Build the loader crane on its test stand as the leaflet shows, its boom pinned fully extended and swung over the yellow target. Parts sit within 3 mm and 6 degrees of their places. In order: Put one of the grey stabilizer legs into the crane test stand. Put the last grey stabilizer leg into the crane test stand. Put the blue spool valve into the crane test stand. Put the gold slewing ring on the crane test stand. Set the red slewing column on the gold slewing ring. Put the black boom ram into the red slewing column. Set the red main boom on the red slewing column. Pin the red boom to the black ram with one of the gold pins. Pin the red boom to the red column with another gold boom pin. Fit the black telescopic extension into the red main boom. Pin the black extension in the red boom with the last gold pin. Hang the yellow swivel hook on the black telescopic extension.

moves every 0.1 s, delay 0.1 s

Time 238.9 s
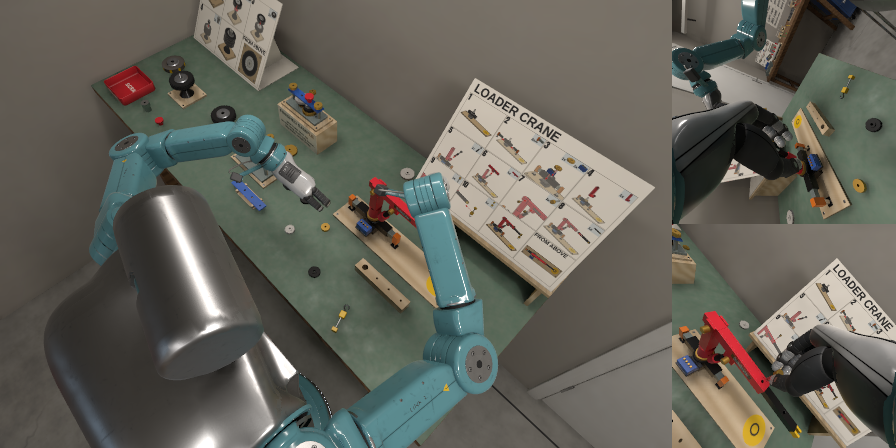C558 R549694381498600503555498584005t516536624i524556626m507556626e551676294 L487705395536592517428516568030t515476624i523431626m506431626e386685410

R500511501500500498500
R501509501
R500506500
R500505500
R500504500
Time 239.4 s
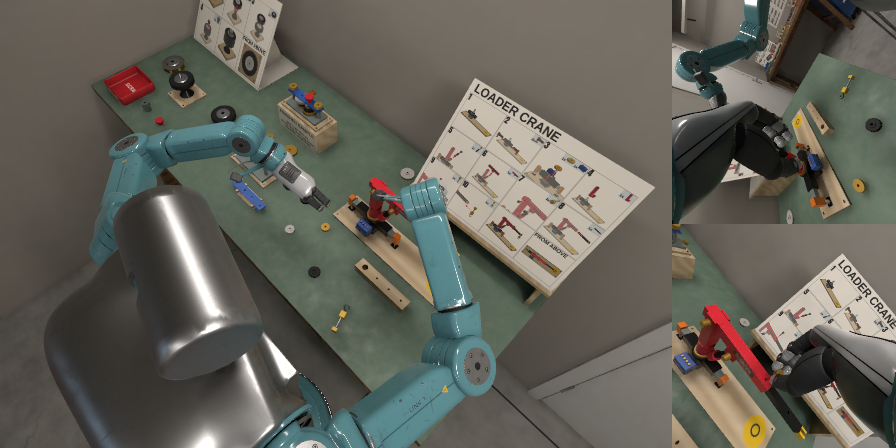C558 R549698381500600503555497584005t516536624i524556626m507556626e550679293 L487705395536592517428516568030t515476624i523431626m506431626e386685410

hold
hold
hold
R500503500t499508498i500497499m499495498
R500507500t500510497i499496499
R500509500m500494498
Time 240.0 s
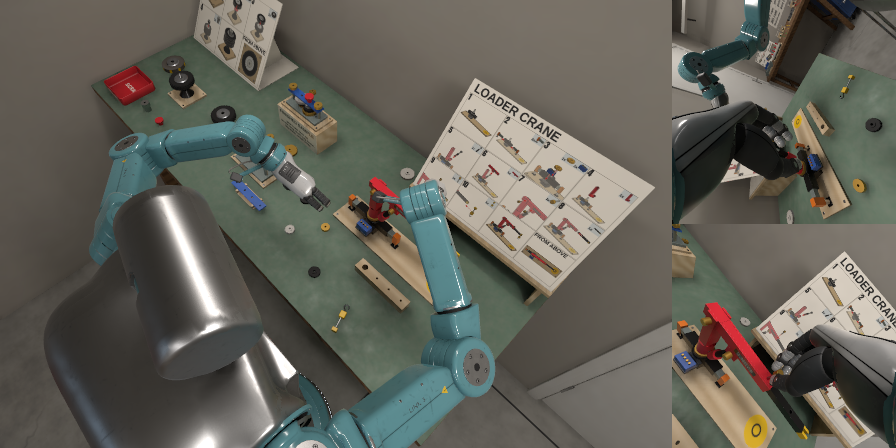C558 R549699381500600503555497584005t516536624i524556625m506557626e550679293 L487705395537592517428516568030t515476624i523431626m506431626e386685410

R500508501m500494497
R500508501i499496498
R500508500
R500507500
R500505500
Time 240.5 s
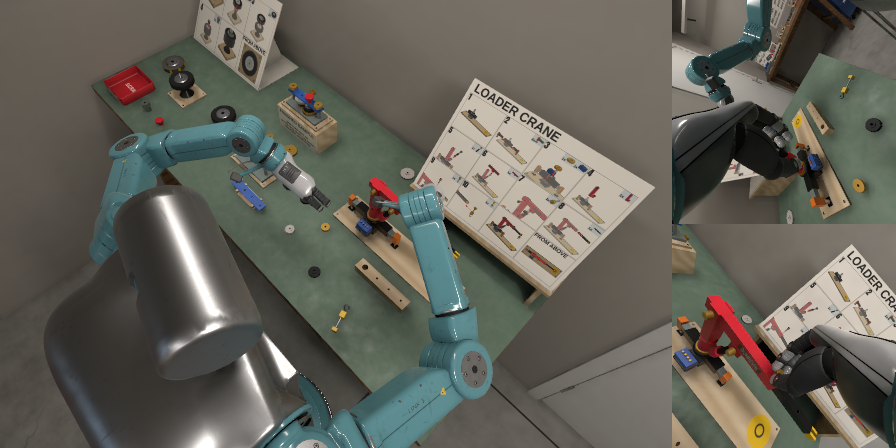C558 R549704381500600503555497584004t516537624i524556625m506556626e550682292 L487705395536592517428516568030t515476624i523431626m506431626e386685410

R500503500
hold
hold
Rt500505499i500498500m500497499
Rt500501500i500500501m500499500
Rt500499500i500501500m500501500
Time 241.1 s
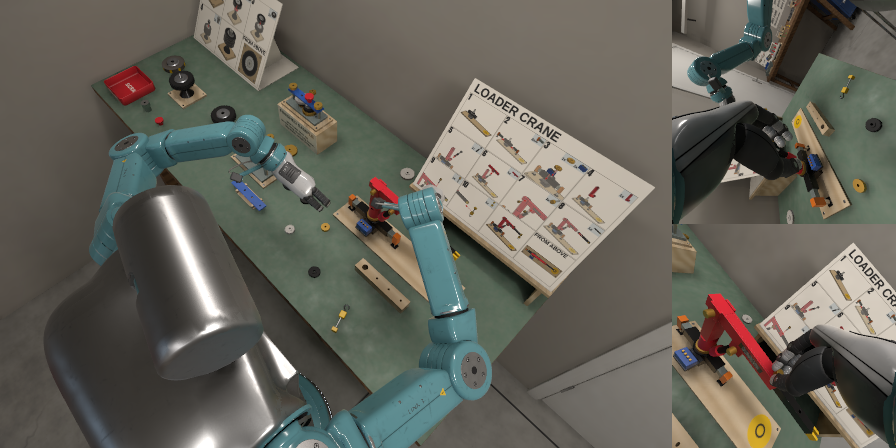C558 R549704381500600503555497584004t516537624i524556625m506556626e550682292 L487705395537592517428516568030t515476624i523431626m506431626e386685410

Rt500499500i500502500m500502500
Rt500498499i500503499m500503499
Rt500497500i500504500m500503500
Rt500492500i500511500m500510500
R500501500t500494500i500512500m500510500
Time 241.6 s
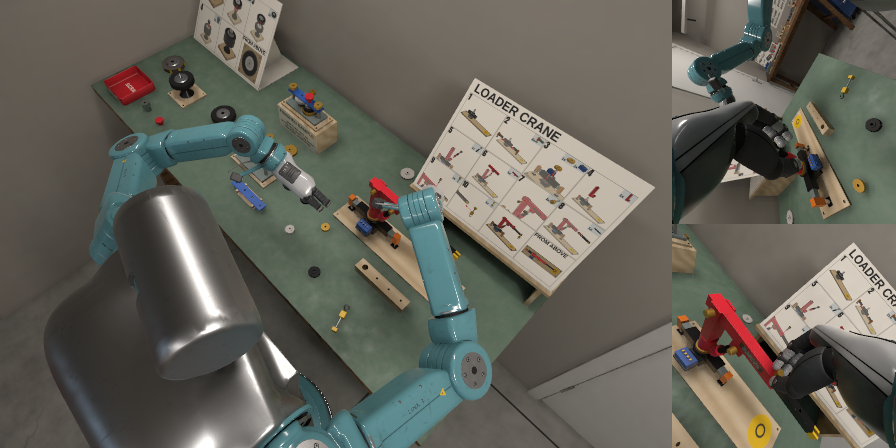C558 R549705381500600503555497584011t516533624i524558625m506560625e550682292 L487705395536592517428516568030t515476624i523431626m506431626e386685410

Ri500511500m500509500
Ri500508501m500505500
Rt500499500i500505501m500503500
Ri500503501
Ri501501500m500498500
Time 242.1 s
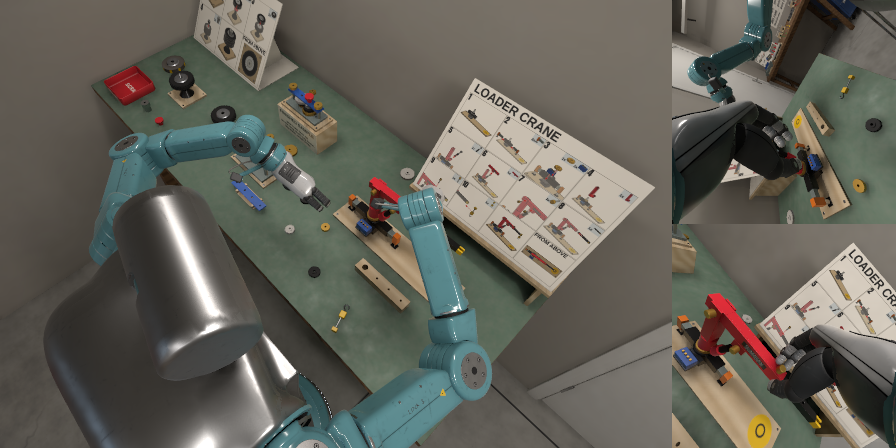C558 R549704381500600503555497584027t516528624i523570625m506570625e550683292 L487705395537592517428516568030t515476624i523431626m506431626e386685410

Rm500496500
Ri501499500
Ri500499501m500497500
hold
Ri500499501
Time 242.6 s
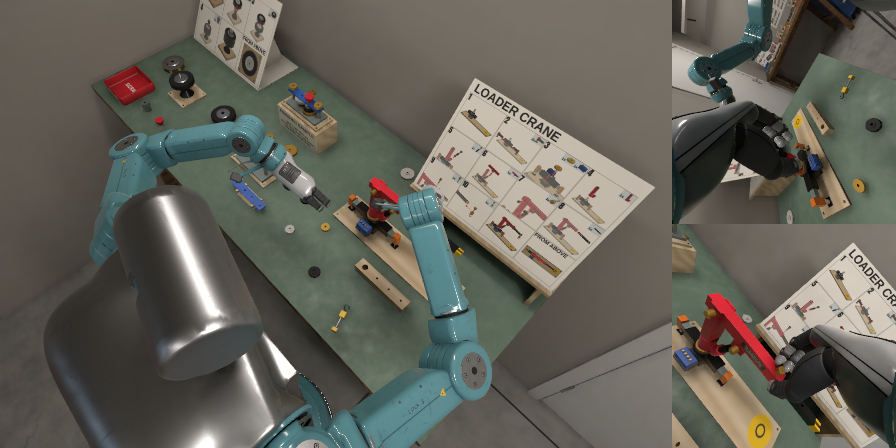C558 R549705381500600503555497584025t516527624i524568625m506567625e550683292 L487705395536592517428516568030t515476624i523431626m506431626e386685410

hold
hold
Lt500504501i500494501m500504498
Lt500515502i498482502m499517486
Ri500499500 Lt500527500i495471500m499525467
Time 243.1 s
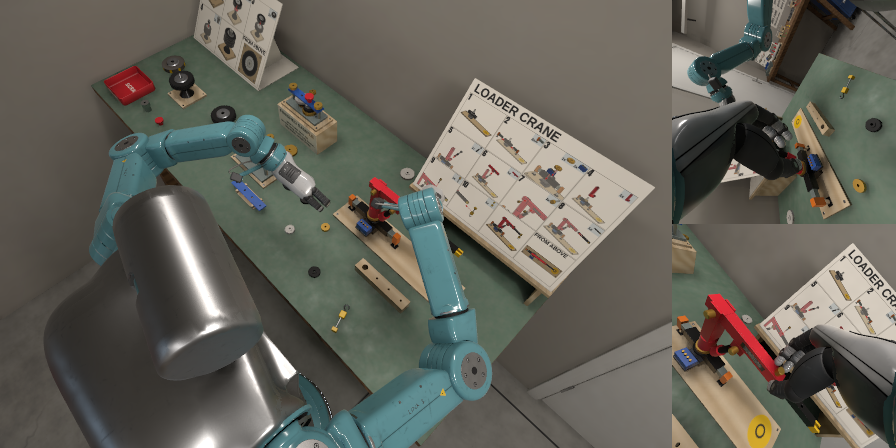C558 R549704381500600504555497584024t516527624i524567626m506566625e550683292 L487705395537592517428516568031t515477625i523430626m506432625e386685410

Lt500531498i494472498m500519461
Lt500523497i494481496m501508465
Lm501502483
Lm501502493
Lm500500496
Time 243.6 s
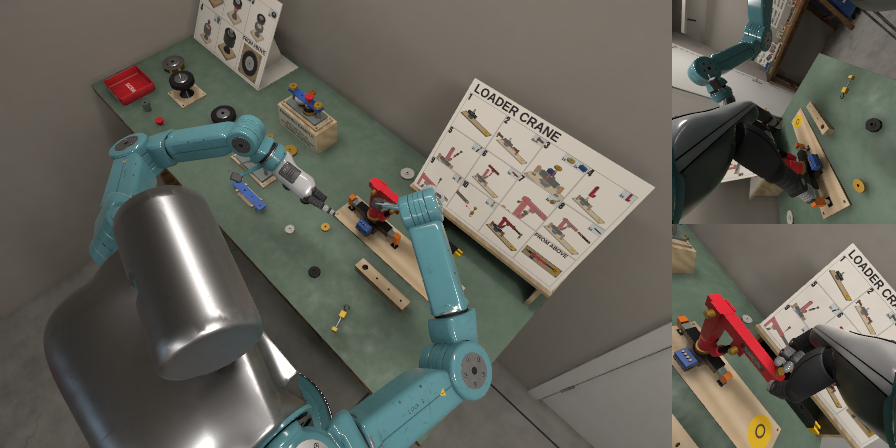C558 R549704381500600504555497584024t516527624i524566626m506566625e550683292 L487705395537592517428516568070t515511623i516395624m506456578e386685410

Ri500501500 Lm500499497
hold
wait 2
R500489500 L503508488499498501500t500493502i499508502
R500477499e503485503 L507517475499497503500t500488502i499513502
R502471493501498500500 L511523464499496504500t500485501i499516501
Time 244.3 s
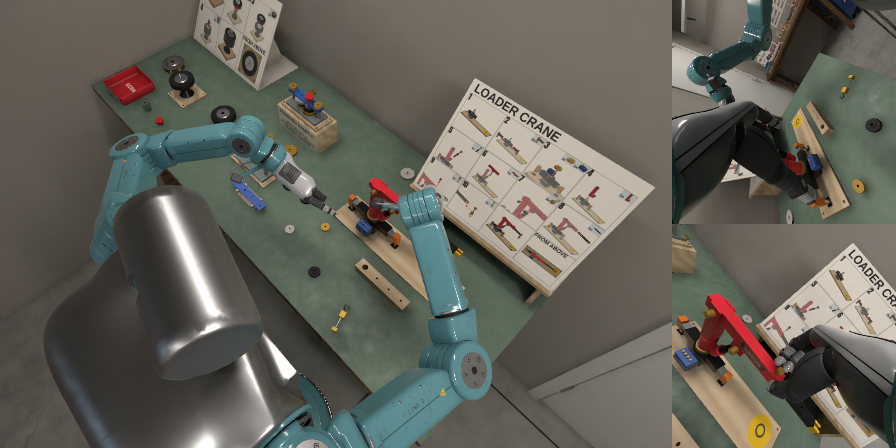C558 R549703381500600503555497584024t516527624i524567626m506566625e550682292 L487706393536592517428516567070t515511623i515396624m506456574e386685409

R506474485501495499500 L512526459499496505500t500489500i500512500
R511481472503490497500 L513528456499496505500t500491499i500510499
R516489461504486495500 L513528456500496505500t500490500i500511500
R520497455505484495500 L513527456500495505500t500488500i500512500
R521500453506483495500 L513527457499495505500t500488500i500511500
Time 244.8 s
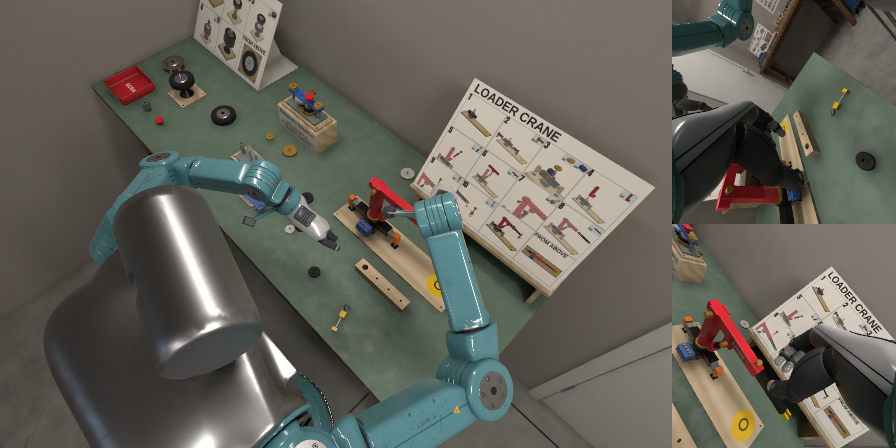C558 R553692371504600508543492590024t516527624i524567626m506566625e556679282 L493720372526595518422510561040t515493624i515417625m506456574e400698406

R521504453506483495500 L512528457499496505500t500490500i500505500
R521507453506484494500 L512529457499496505500t500502500
R521511454506484493500 L512528457499496505500t501492499i502512498m500500499
R519513455506485493500 L512526459499496505500t500499500i500502500m500501500
R517516458506485493500 L510521467500496504500t500495500m500500501
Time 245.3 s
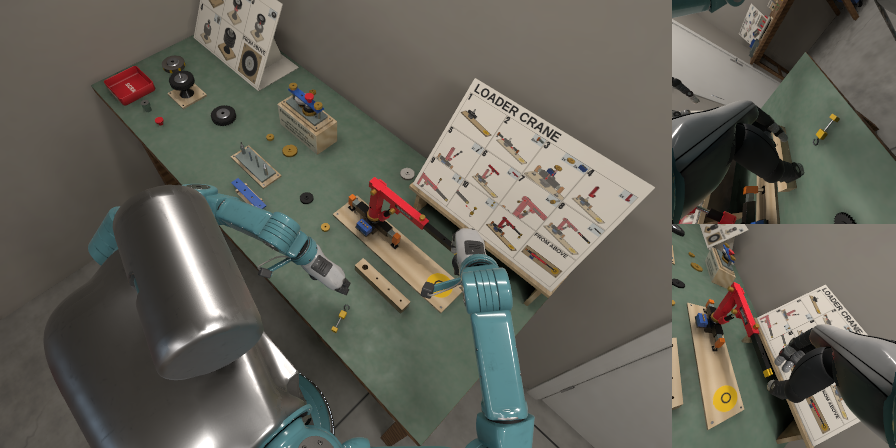C558 R563694349510598519517479596024t516527624i524567626m506566625e560684248 L498733352517597518417505555026t515483625i515427625m506456574e417713395

R515518460506485493500 L507515477500497503500t501488498i501509498m500500499
R512520463506485492500 L503508488t500499500i500498500m500499500
R510521466506485492500 L501504495
R507521469506485492500 Lm500500501
R505521473506486492500
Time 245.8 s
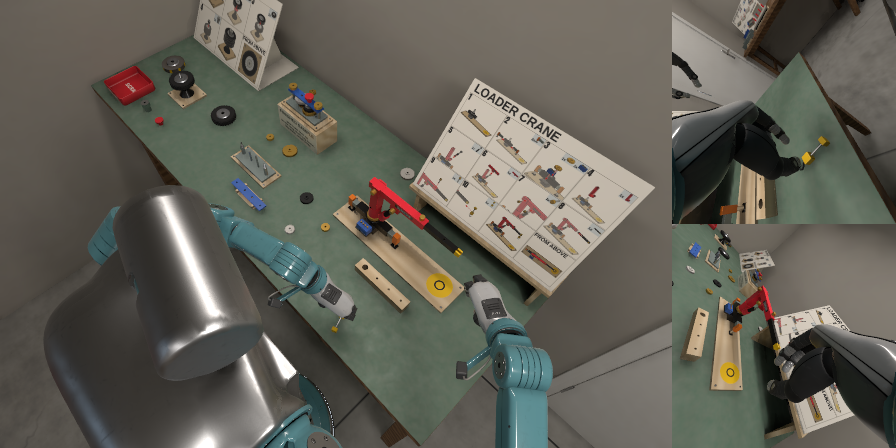C558 R571703327516592535483467593024t516527624i524567626m506566625e553681220 L502742339511598518414500551016t516475624i516431625m506456574e424718386

R503517479506489493500e490489479
R501512486504492495500
R500507493502496497500
hold
R500501499500499500500
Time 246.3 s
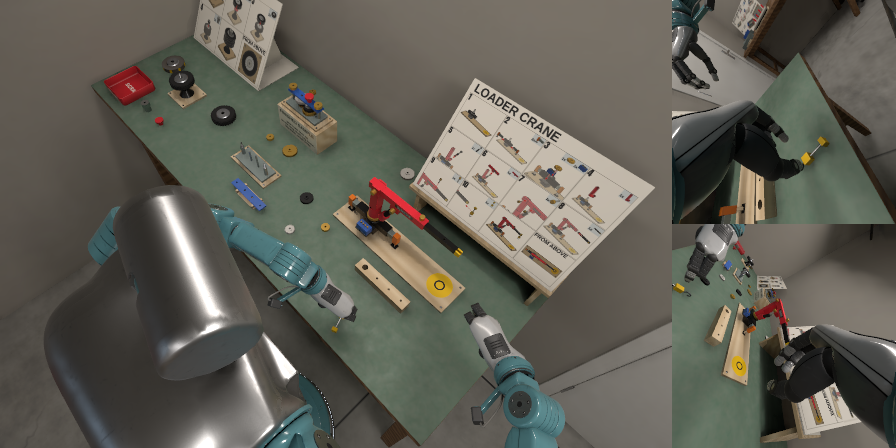C558 R573711318519587546464462585024t516527624i524567626m506566625e549677210 L502742339511598518414500551020t515478624i516429625m506456574e424718386

hold
hold
hold
L501510501500498500500
L502521502500496500500
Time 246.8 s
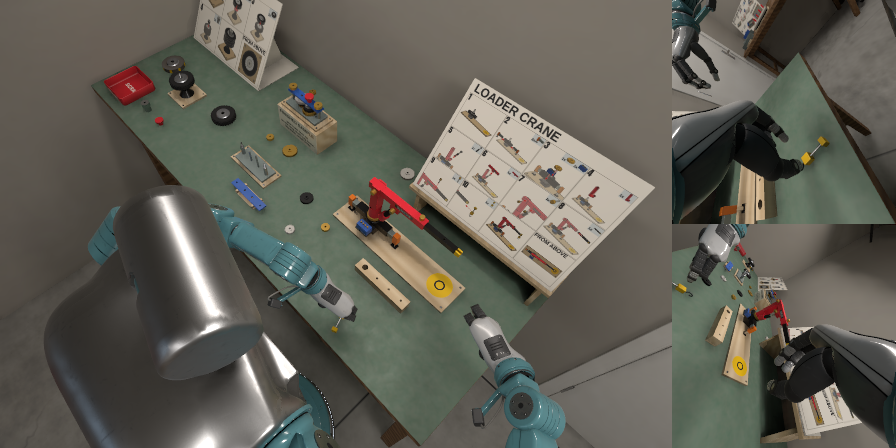C558 R573711317518587546464462585024t516527624i524567626m506566625e549677210 L502742339511598518414500551020t515478624i516429625m506456574e424718386

L502527503500496500500
L502525504
L502520504
L502515504
L501508502
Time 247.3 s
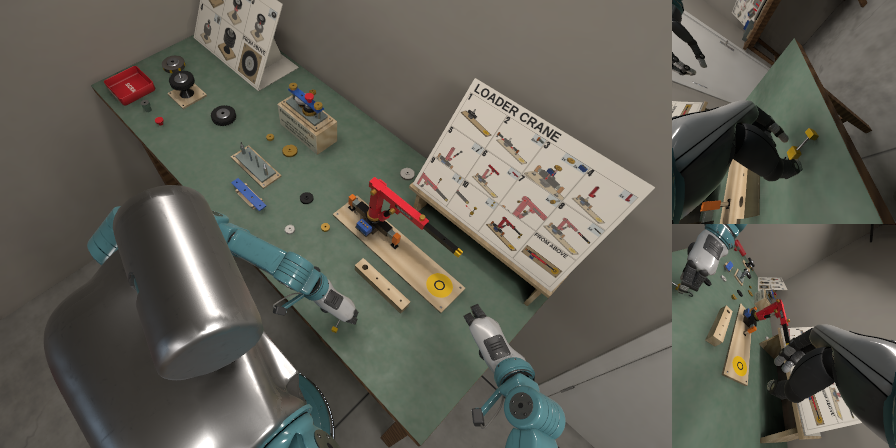C558 R573711317518587546464462585024t516527624i524567626m506566625e549677210 L503753341510598518412500547020t515478624i516429625m506456574e419721384

hold
hold
Lt500494500i500504500
Lt500488500i500510500
Lt500488500i500511500
Lt500495500i500510500
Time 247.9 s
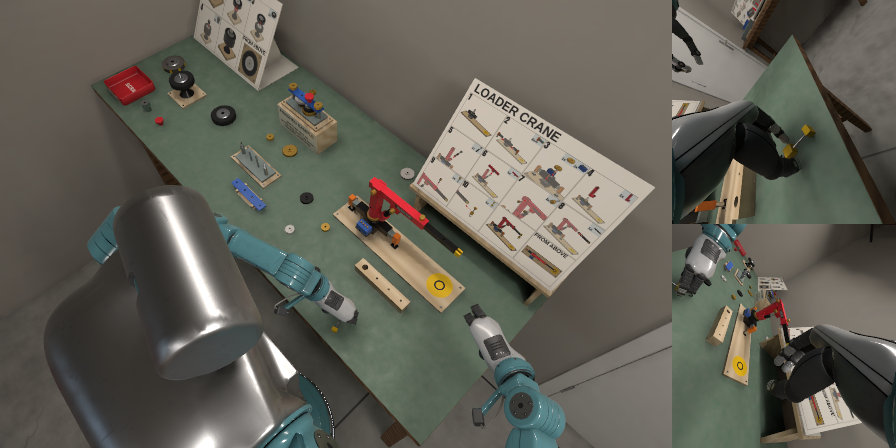C558 R573711317518587546464462585024t516527624i524567626m506566625e549677210 L503755341510598518412500547014t515473625i516432625m506456574e419721384

Lt500496500i500504500
Lt500498499i500501499
Lt501493498i501504498m500500498
Lt501490496i501508497m500500497
Li501509497
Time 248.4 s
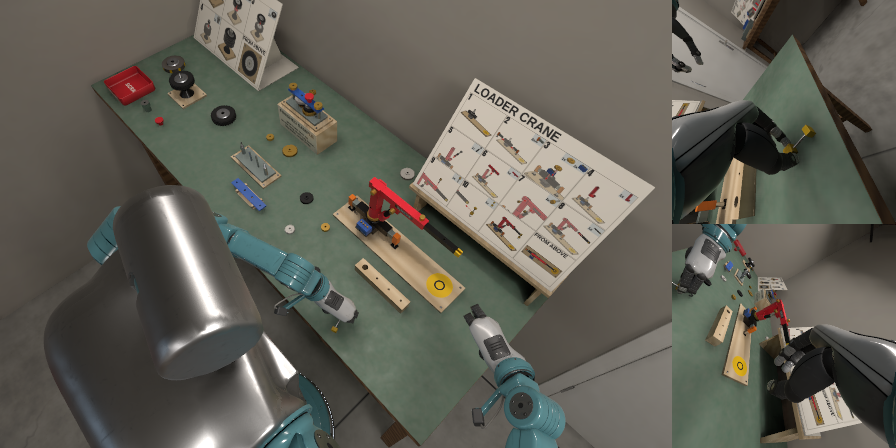C558 R573711317518587546464462585024t516527624i524567626m506566625e549677210 L503755341510598518412500547004t515467624i516439625m506456574e419721384

Lm500500497
Lm500500497
Lm500500497
Lm500500497
hold
Lm500500497
hold
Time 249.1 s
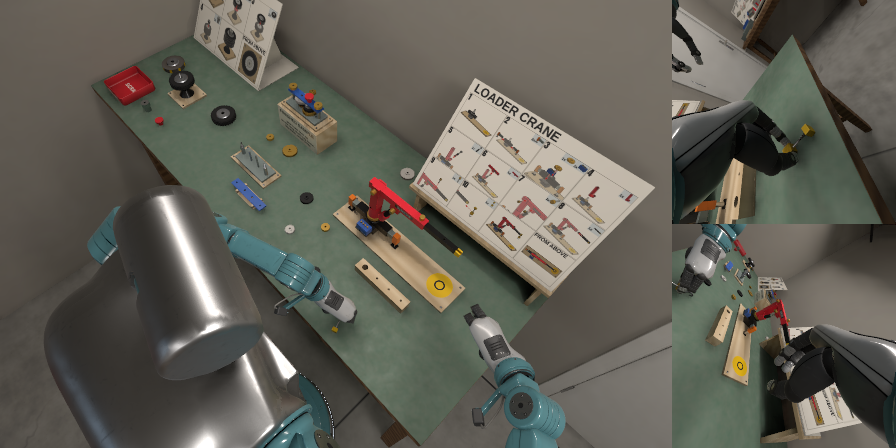C558 R573711317518587546464462585024t516527624i524567626m506566625e549677210 L503755341510598518412500547003t515466623i516439625m507456567e419721384

Lm500500497
hold
Rt499496501i499505501m500497498 Lt500492498m500499497
Rt499484502i497518502m499485486
Rt500471501i497530501m499477467
Rt500466498i494531497m499483461
Rt500475497i494521496m501494466
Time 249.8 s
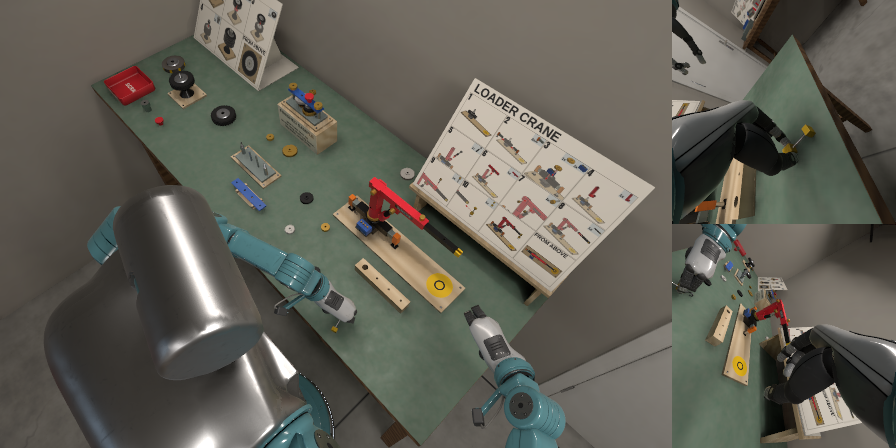C558 R573711317518587546464462585034t515518626i522578628m506556616e549677210 L503755341510598518412500547003t515466624i516440625m507455563e419721384

hold
Rm501500492
Rm500499497
hold
hold
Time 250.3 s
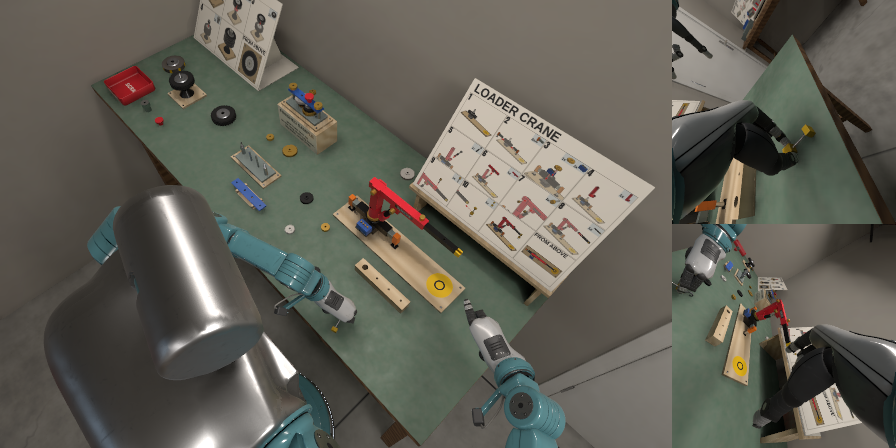C558 R573711317518587546464462585071t515488623i516604624m506543575e549677210 L503755341510598518412500547003t515466624i516440625m507455563e419721384

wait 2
R488500511501501502500t500505501i499498500 L500488500
R475500521502501504500t500511501i499493501 L500475501499500500500
R465499529502501506500t500515501i499488501 L499469509496498501500
R461499533503502507500t500513500i500491500 L499471519491496502500
R458500535503502507500t500511500 L498479529487494503500
